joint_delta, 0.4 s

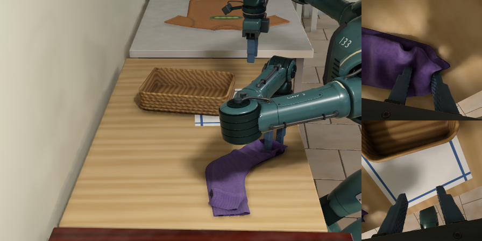R joints 103 48 -82 116 -74 102 -109, 382 -175 161, 0 0 -100, 0 -100 0, 46. L joints 82 32 -89 136 82 -95 65, 277 88 15, 3 3 -100, -61 -79 -5, 32. Torso joints 255. Base. Camera 138 1476 758, 25 -86 -44, -96 -27 -2

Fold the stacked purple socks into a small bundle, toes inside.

R500500500499500500500500 L497514500500497506487492 B500500500
